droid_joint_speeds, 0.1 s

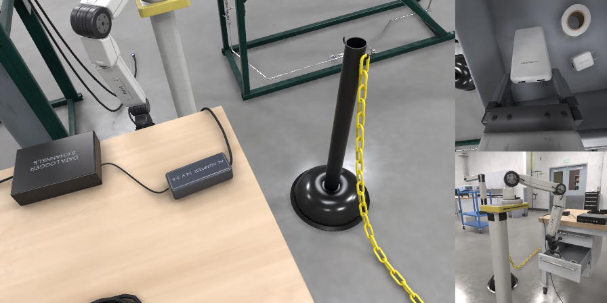R joints 41 96 97 -26 -41 168, 397 -177 97, 48 -4 -87, -8 -100 0, 68. Camera 1305 -96 1084, -64 13 -75, 30 95 -10

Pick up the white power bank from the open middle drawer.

[0.08, 0.03, 0.03, -0.16, -0.44, 0.02, 0.02]
